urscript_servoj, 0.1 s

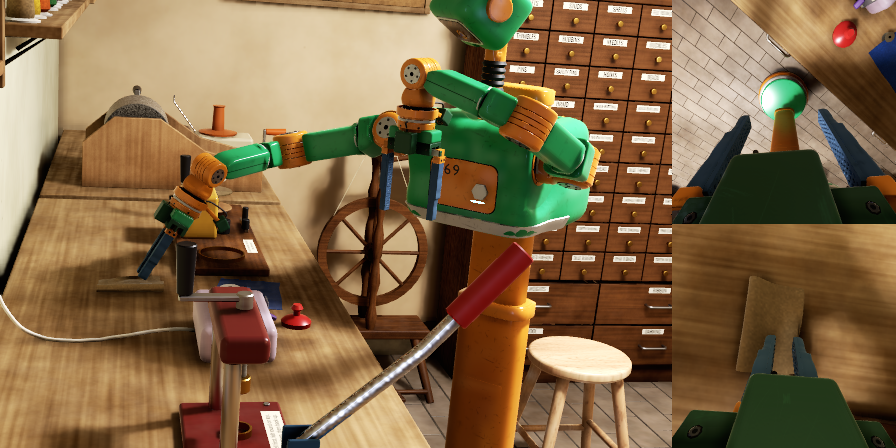R joints 23 73 -25 73 58 -58 39, 404 -514 26, 40 -31 -86, -66 -75 -3, 20. L joints 112 2 -76 91 -67 103 -85, 278 -30 226, 0 0 -100, 0 -100 0, 80. Torso joints 804. Camera 1732 752 607, -82 -52 -25, -55 83 8
servoj([0.3985, 1.2703, -0.4439, 1.2791, 1.0129, -1.0130, 0.6755]) # right
rq_move(193) # right
servoj([1.9553, 0.0339, -1.3223, 1.5930, -1.1703, 1.8040, -1.4834]) # left
rq_move(0) # left
set_torso([0.804])

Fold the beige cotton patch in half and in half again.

servoj([0.3947, 1.2708, -0.4438, 1.2754, 1.0159, -1.0070, 0.6714]) # right
